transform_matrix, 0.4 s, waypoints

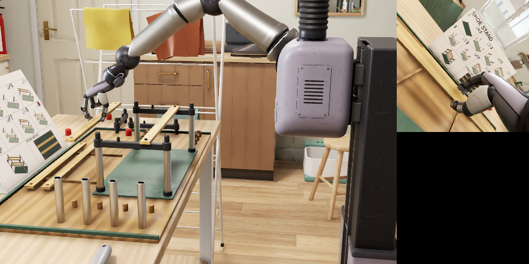R 643 -200 166, 0 0 -100, 100 0 0, 22, tips 13 22 104, 20 56 106, 6 56 105, -8 34 49. Base. Camera 114 1261 556, 15 -95 -27, -99 -15 0
matrix: 0.000 1.000 0.004 0.643 1.000 0.000 -0.002 -0.200 -0.002 0.004 -1.000 0.166; gripper: 0.022; thumb: 0.013 0.022 0.104; index: 0.020 0.056 0.106; middle: 0.006 0.056 0.105; ring: -0.008 0.034 0.049
base: 0.000 0.000 0.000

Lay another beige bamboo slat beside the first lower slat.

matrix: 0.000 1.000 -0.004 0.550 1.000 0.000 0.003 -0.200 0.003 -0.004 -1.000 0.204; gripper: 0.007; thumb: 0.013 0.032 0.102; index: 0.019 0.051 0.104; middle: 0.005 0.051 0.103; ring: -0.008 0.035 0.048
